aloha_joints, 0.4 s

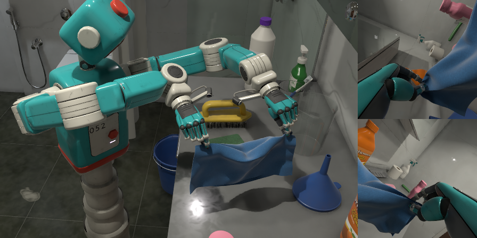R joints 125 -3 -95 89 -126 102 -64, 401 66 195, 54 0 -84, 76 -43 49, 0, tips 9 27 80, 12 36 82, 4 30 42, -7 28 37, -14 28 33. L joints 122 60 -100 86 86 -37 3, 484 223 199, 54 -1 -84, -77 41 -49, 0, tips 10 -27 81, 11 -37 82, 4 -30 41, -7 -28 37, -14 -28 34. Torso joints 324. Camera 789 -336 654, -62 53 -58, 65 76 1
[2.126, 1.055, -1.747, 1.509, 1.506, -0.643, 0.057, 0.00, 0.010, -0.027, 0.081, 0.011, -0.037, 0.082, 0.004, -0.030, 0.041, -0.007, -0.028, 0.037, -0.014, -0.028, 0.034, 2.183, -0.058, -1.662, 1.556, -2.205, 1.788, -1.117, 0.00, 0.009, 0.027, 0.080, 0.012, 0.036, 0.082, 0.004, 0.030, 0.042, -0.007, 0.028, 0.037, -0.014, 0.028, 0.033, 0.324]

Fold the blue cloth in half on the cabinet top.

[2.062, 0.953, -1.759, 1.382, 1.523, -0.575, 0.029, 0.00, 0.012, -0.037, 0.077, 0.013, -0.027, 0.077, 0.004, -0.030, 0.041, -0.007, -0.028, 0.037, -0.014, -0.027, 0.034, 2.146, -0.015, -1.707, 1.554, -2.247, 1.728, -1.122, 0.00, 0.012, 0.036, 0.077, 0.013, 0.026, 0.077, 0.004, 0.030, 0.042, -0.007, 0.028, 0.037, -0.014, 0.028, 0.033, 0.325]
